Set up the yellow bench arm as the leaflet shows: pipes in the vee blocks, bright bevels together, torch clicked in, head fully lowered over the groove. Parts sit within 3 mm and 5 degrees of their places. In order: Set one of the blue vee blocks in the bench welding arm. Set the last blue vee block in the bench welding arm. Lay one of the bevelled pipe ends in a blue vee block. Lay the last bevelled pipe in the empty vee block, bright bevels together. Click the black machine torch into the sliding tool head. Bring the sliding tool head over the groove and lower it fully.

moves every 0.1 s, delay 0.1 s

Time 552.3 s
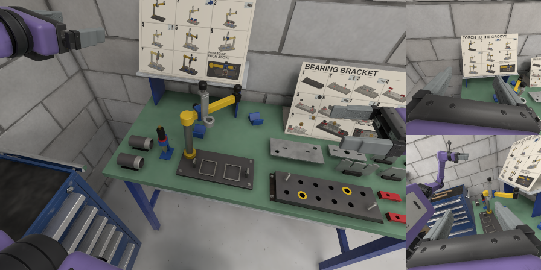C548 R571574323405514527528508596094e626548226 L434540366529526592592519466094e372582273 E518548

hold
B501500505
B505500518
L499500500 B510500536
R498500502 B514501552
B517501563
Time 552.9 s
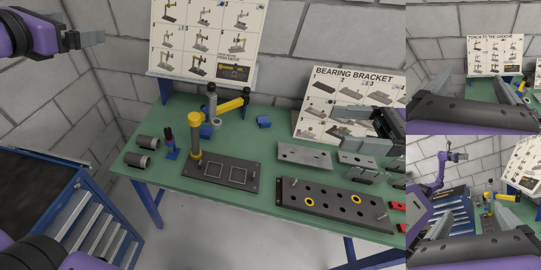C548 R571574323405514527529508596094e626548224 L434540366529526592592520466094e373582275 E518548

R497500502 L497501501 B518501569
B518501570
B517501566
B515501555
R501500500 L501500500 B511501540
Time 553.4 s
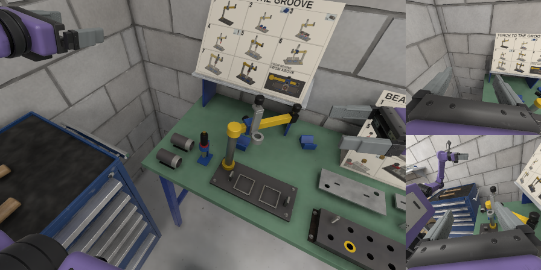C548 R571574323405514527528508596094e626548223 L434540366529526592592519466094e373582274 E518548

B506500523
R502500498 L502499499
R502499496 L503498498
hold
L501500500
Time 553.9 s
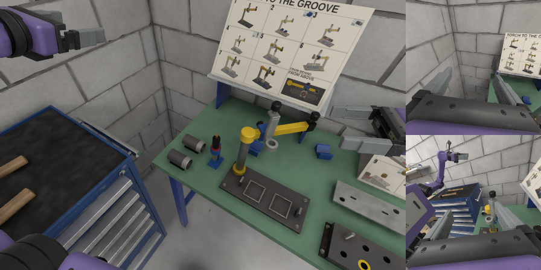C548 R571574323405514527528508596094e626548227 L434540366529526592592519466094e372582273 E518548

hold
hold
hold
hold
hold
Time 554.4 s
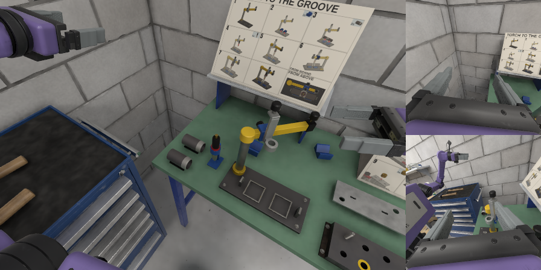C548 R571574323405514527528508596094e626548226 L434540366529526592592519466094e373582273 E518548

hold
hold
E491501
E468505
E436509
E410513
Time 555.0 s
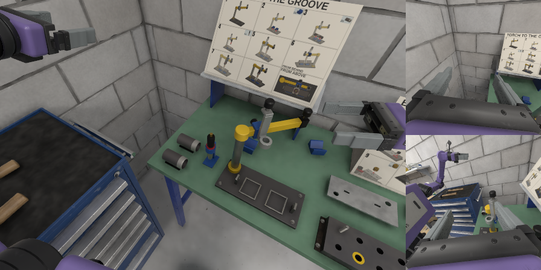C549 R565574328403514521522508597094e626548234 L426540362523526594594519472094e370581265 E514549

E400515
E414513
E444509
hold
hold
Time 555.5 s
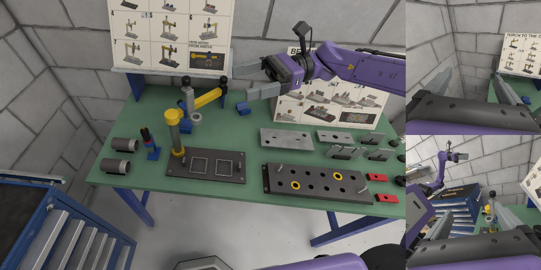C552 R520573347403514480481508598094e614547287 L379538321483526595597519513094e367580210 E490552

hold
hold
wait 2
R501508509501505503500 L502513511497499497496
R501517518501511507500 L505528523494499495491
R503527528502516510500 L507542537491498493500
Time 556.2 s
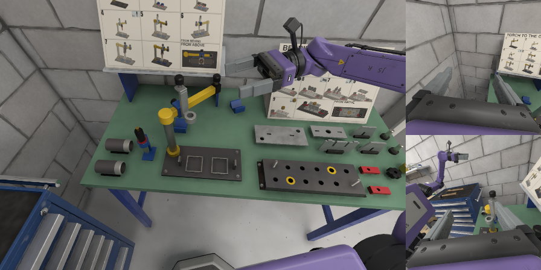C553 R518573348403514479480507598094e613547289 L377539319481526594597519515090e368580208 E489552

R504531534502519512496 L507548544490497493494
R506533537503521511500 L507550547491497494500
R507532538503522510495 L506551546491497495495
R508529539504523506505 L507552544492497496500
R510527541504524502500 L508553543493497496496
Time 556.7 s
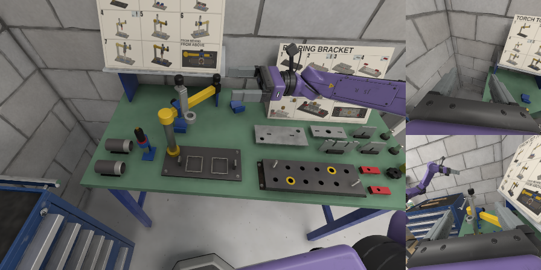C553 R519585361400498505505503600094e615556291 L380558336480541589598512516074e366572216 E489552

R511524542504525499500 L509555541493497496500
R512524543503525498500 L510556539493498495500
R513524542503525497500 L511558536494497495500
R514525541503524495496 L512559533494497494500
R514528539501523491500 L512560532494496494500
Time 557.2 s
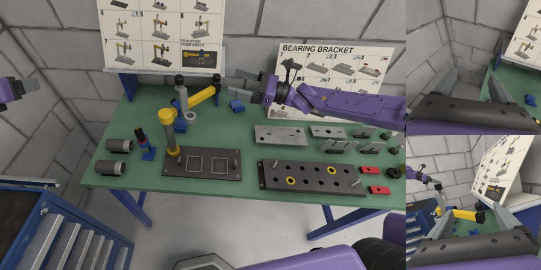C553 R523596378408497538538497592089e615562293 L384581354480551583598507519070e366564230 E489552

R515531536499522489500 L511560532494497494500
R515533534497521486500 L511560532495496495500
R514535531496519485497 L510559531496497496500e511506542
R510539524494515483500 L509552528497497497500
R506544515492511482500 L507542523498498498500
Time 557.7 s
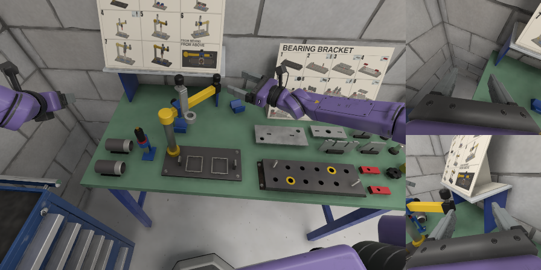C553 R530609394424511565564490576082e614567295 L388607367480560578597502524070e370562247 E489552

R499547503489506480500 L504525514
R494548494488501480500 L502512506500499499500
R487543485488495483500
R482537480490491487503e498527502 Le500500501
R477532475490487490500e501536498
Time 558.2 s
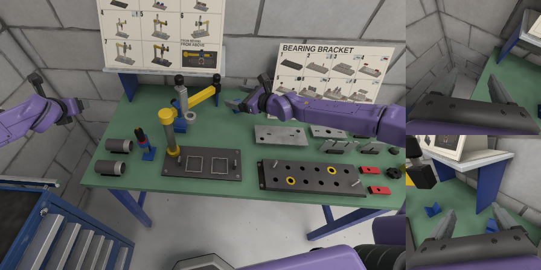C553 R529628395436539566566482573082e610570299 L390618373479562576597500526070e372565255 E489552

R474532469490482492496e501541497
R470529466491478495500
R464524466494476498500
R462521468495476502500
R460519471496477505500
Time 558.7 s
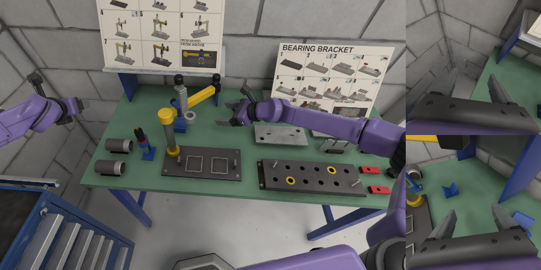C553 R517641384428554544544487589080e609583300 L390618374479561576597500526070e372564255 E489552

R462519476496479509500
R463519482497481514500
R465519491497484517500
R466519501497488518500
R469515512498491514500
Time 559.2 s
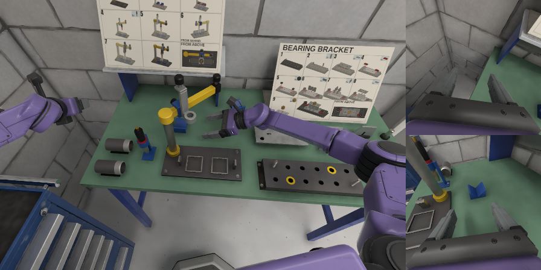C553 R501649374412544516517496599080e599598303 L390618373479562576597500526070e372564255 E489552

R475510523499495509500
R483505525
R492502518
hold
hold
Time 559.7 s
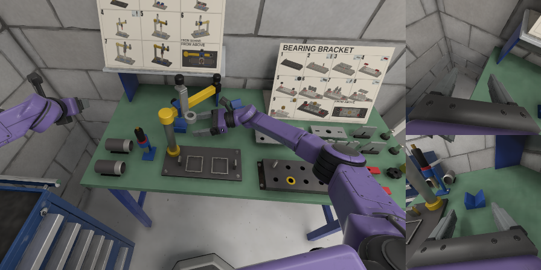C553 R492653381406532508508500600080e582606308 L390618373479562576596500526070e373564255 E489552

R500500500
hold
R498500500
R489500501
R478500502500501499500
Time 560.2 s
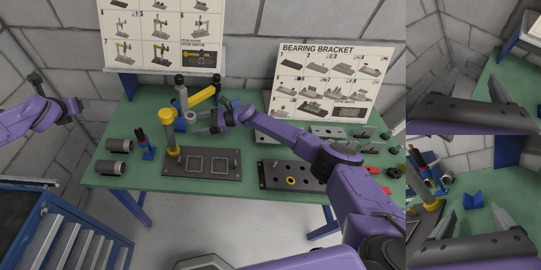C553 R492653382406532508509500600080e581606309 L390618373479562576597500526070e372564255 E489552

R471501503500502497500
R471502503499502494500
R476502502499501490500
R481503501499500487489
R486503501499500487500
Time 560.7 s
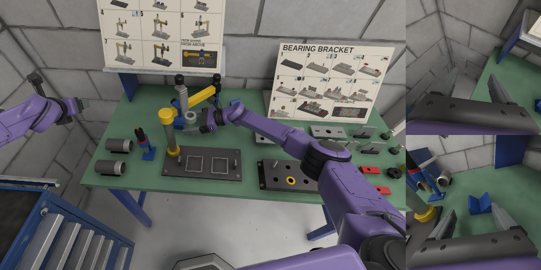C553 R482654383408538509510500599080e575605311 L390618373479562576597500526070e373564255 E489552

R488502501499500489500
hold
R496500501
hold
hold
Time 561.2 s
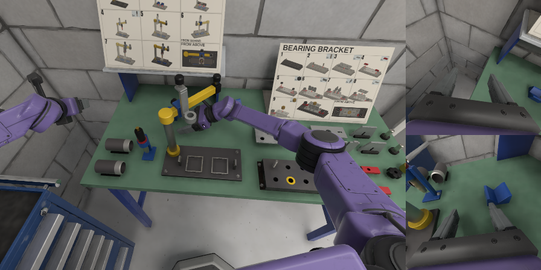C553 R477655384414550509510500599069e571600314 L390618374479562576597500526070e373564255 E489552

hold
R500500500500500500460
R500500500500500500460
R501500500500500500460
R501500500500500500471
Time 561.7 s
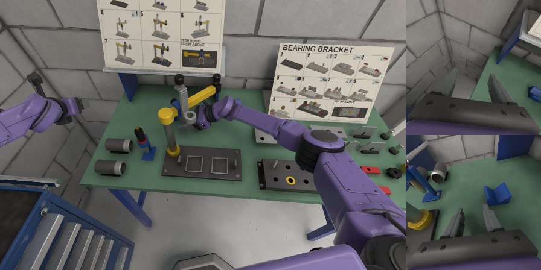C553 R477655384414550509510500599029e570600314 L390618374479562576597500526070e372564255 E489552

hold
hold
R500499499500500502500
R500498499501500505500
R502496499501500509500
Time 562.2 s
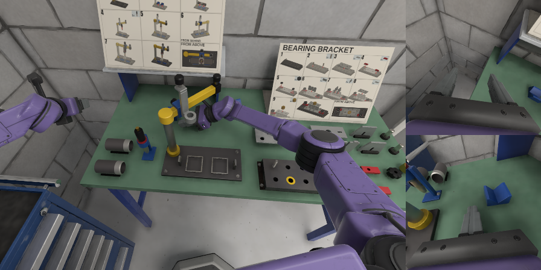C553 R477655384413549509510500599000e571601314 L390618373479562576597500526070e372564255 E489552

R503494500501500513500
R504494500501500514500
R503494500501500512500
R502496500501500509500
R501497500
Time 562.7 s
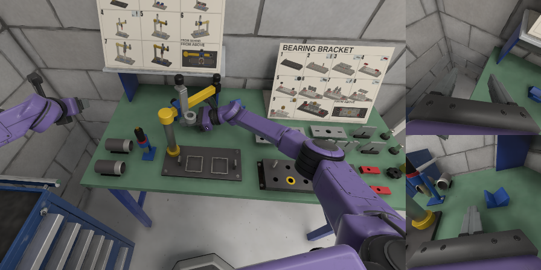C553 R478653384407534509510500599000e572606311 L390618373479562576597500526070e372564255 E489552

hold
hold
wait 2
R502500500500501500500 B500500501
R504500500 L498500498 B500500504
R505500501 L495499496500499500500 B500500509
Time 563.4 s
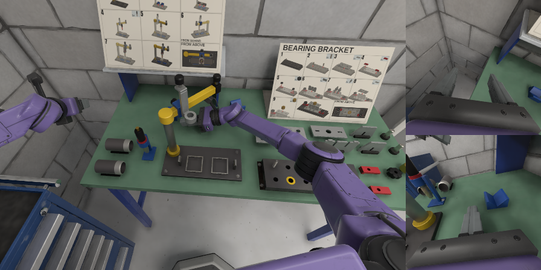C553 R479652384406531510511500599000e572607311 L390618373479562576597500526070e372564255 E489552

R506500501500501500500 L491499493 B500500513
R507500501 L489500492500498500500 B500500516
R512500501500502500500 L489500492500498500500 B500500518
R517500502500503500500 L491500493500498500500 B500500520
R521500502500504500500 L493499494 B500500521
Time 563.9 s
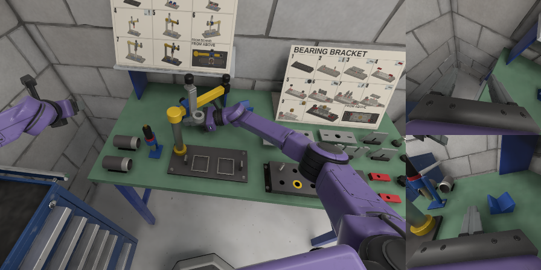C553 R482652384406531512512500599000e575608310 L387618371478562576596500528070e372565254 E489552

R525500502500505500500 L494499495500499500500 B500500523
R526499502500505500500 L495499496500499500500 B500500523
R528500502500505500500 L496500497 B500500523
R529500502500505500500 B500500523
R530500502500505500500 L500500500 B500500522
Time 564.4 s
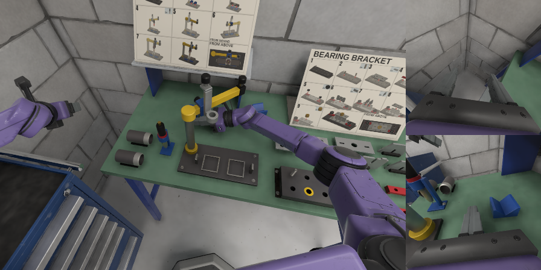C553 R493652385407532518520500598000e584608306 L384618369477562575595500530070e371565252 E489552

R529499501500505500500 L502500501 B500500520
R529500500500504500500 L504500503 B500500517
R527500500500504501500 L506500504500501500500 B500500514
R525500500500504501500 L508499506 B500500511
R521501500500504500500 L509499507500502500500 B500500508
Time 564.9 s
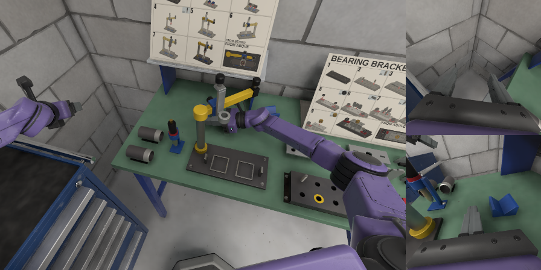C553 R505652385408531525526500596000e593607303 L385618370477562575596500529070e371565252 E489552

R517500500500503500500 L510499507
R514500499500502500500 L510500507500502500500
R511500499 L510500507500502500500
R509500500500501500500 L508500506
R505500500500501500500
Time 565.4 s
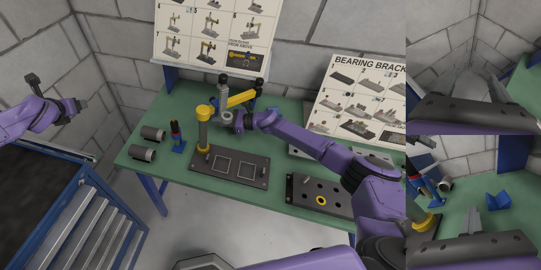C553 R511652385409531528530500595000e597607300 L389618373479562576596500527070e372564254 E489552

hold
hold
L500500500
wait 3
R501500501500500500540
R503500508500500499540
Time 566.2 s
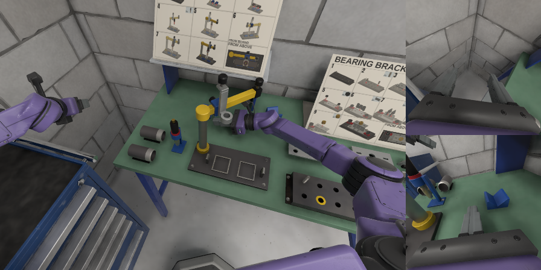C553 R512652385410531529531500595000e598607299 L390618374479562576596500526070e372564256 E489552

R506501517499501498540
R509502524499501497540
R510503527499502496540
R509502527499501496513
R507502526499501495500
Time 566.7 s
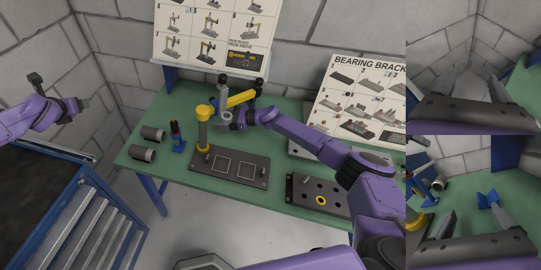C553 R515653392411534530531500595080e594606303 L390618374479562576596500526070e372564256 E489552

R496503524499501495500
R484503521498501494500
R475503516498501494500
R473502512498501495487
R476501509499501496500
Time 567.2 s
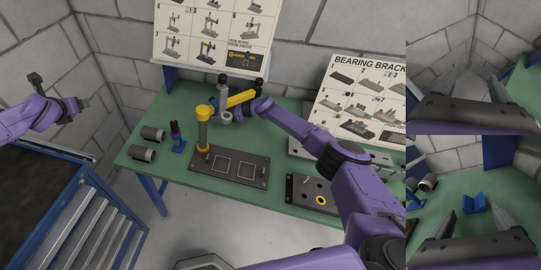C553 R512654401414541529532500595081e583604309 L390618374479562576596500526070e372564255 E489552

R481500506
R489500504
hold
hold
hold
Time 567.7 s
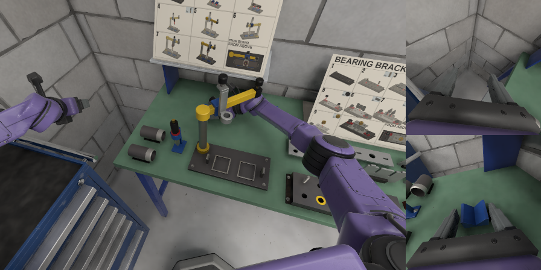C553 R505655404415544530533500594068e576603312 L390618374479562576596500526070e373564256 E489552

R500500500500500500460
R500500500500500500460
R500500500500500500460
R500500500500500500490
R500500500500500500490
R501498500501500504490
R502495499503500508500
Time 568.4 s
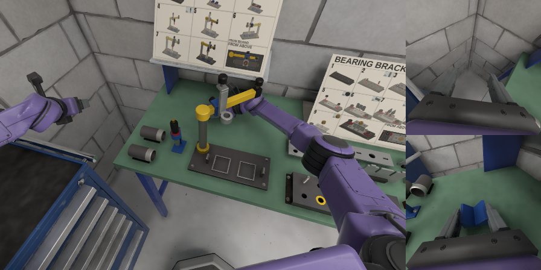C553 R505655404415544530533500594056e575603312 L390618374479562576596500526070e372564256 E489552

R502493499504500511500
R502493499504500511500
R501493499
hold
hold
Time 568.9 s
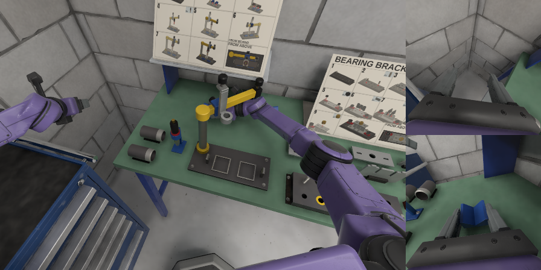C553 R505653404411533531533500594056e575606310 L390618373479562576596500526070e372564255 E489552

hold
B500500499
B498500489
B494500472
R503498499 L502499500 B490500455
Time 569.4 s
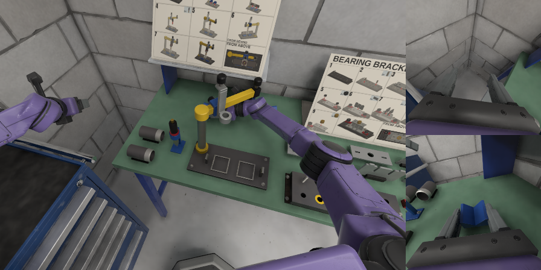C553 R506653403411532531533500594056e575606311 L390618373480562576596500526070e373564254 E489552

R505497499 B489501448
B490500453
R501498499500500501500 B493500470
L497501499
R494499499 L495501498
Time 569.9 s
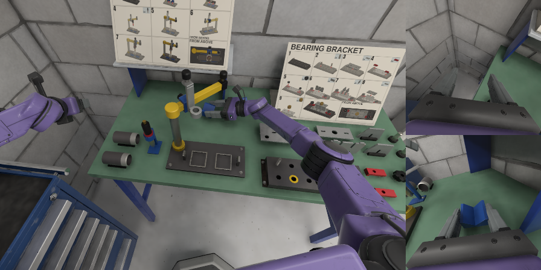C553 R506653404410532531533500594056e574606311 L390617374479562576596500526070e371564256 E489552

R496499500
hold
hold
hold
hold
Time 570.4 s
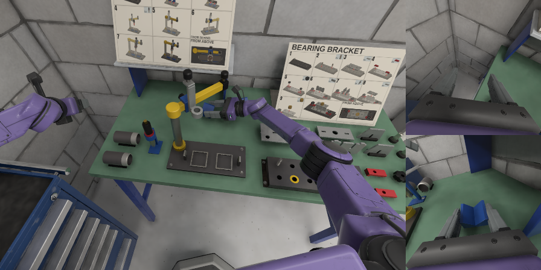C553 R506653404410532531533500594056e575606310 L390618373479562576596500526070e372564255 E489552

hold
R504498487
R508496474
R509493461500498500500
R505487453500496500500
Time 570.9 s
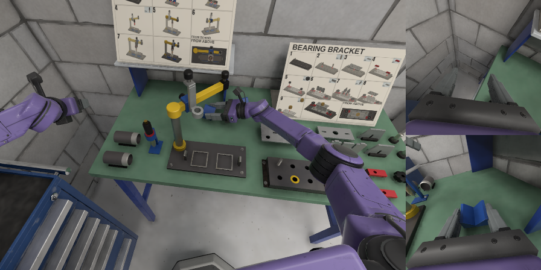C553 R507653399411532532534500594056e581607308 L390618373479562576596500526070e373564255 E489552

R498484447500493498500
R491483443499493496500
R487483440499493496500
R486486438499494496500
R486488437499494496500
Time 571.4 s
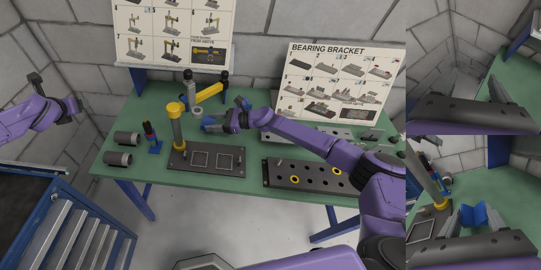C553 R505647377410537525526499597056e601603299 L390618373479562576596500526070e373564255 E489552

R486491437499493496500
R485495438499492496500
R485500440499492497500
R487505448499493497500
R489508459
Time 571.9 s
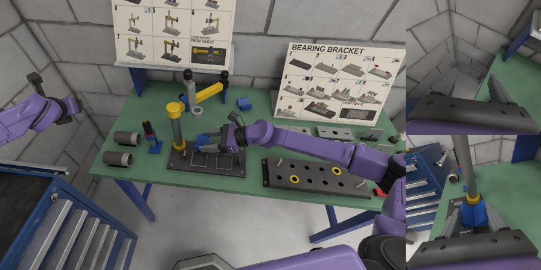C553 R499645351411542515517500599056e610596294 L390618373479562576596500526070e373564255 E489552

R494507475500497499500
hold
hold
hold
R500499499500500500500
hold
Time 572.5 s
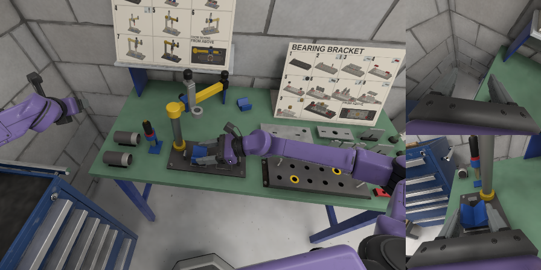C553 R497647343411544512513500599056e612596293 L390618373479562576596500526070e372564255 E489552

hold
hold
R500505500
R500511500
R499513500
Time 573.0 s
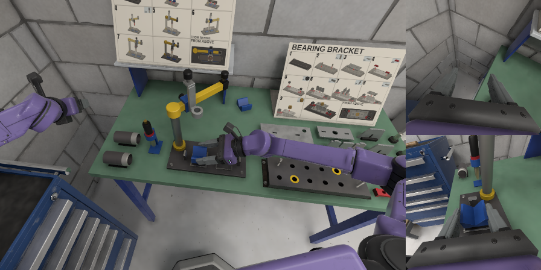C553 R497648343411544512513500599056e612596293 L390618373479562576596500526070e372564255 E489552

R500511500
hold
hold
hold
R499501500500500499514
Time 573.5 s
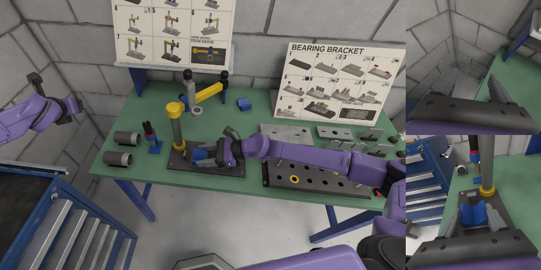C553 R497652343411544512513500599056e611598293 L390618373479562576596500526070e372564255 E489552

R499501500500500499509
hold
hold
R501498500
R502485502500501500500
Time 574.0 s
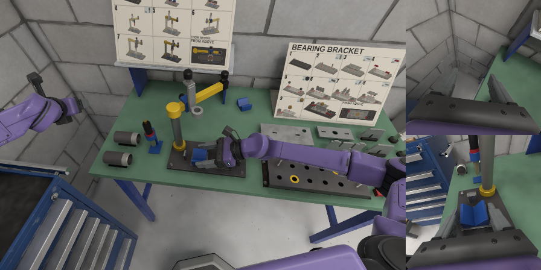C553 R496652343411545512513500599065e610598293 L390618373479562576596500526070e372564255 E489552

R506470505500503500500
R517461516499509499500
R529462527498514497504
R538469538498519496500
R541477543497521496500
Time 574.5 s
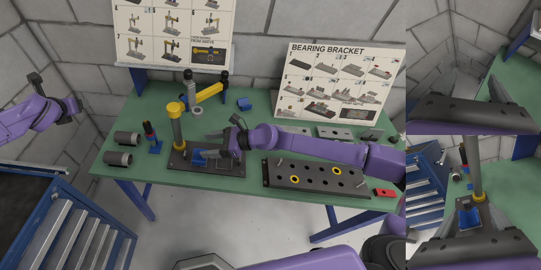C553 R503640349414547521524501597069e615590292 L390618374479562576596500526070e373564256 E489552

R542486545497522496500
R542492546497522496504
R542498547498522496500
R542501549498522496500
R543503550498522497500
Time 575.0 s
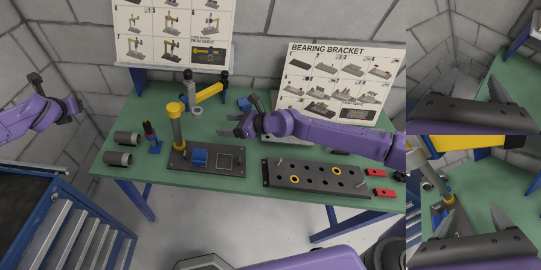C553 R520635368427553544553502585073e619581289 L390618374479562576596500526070e372564256 E489552

R544503551498523497500
R543504551498523498500
R541505550499523498504
R537508549499523498500
R533512548500523498497
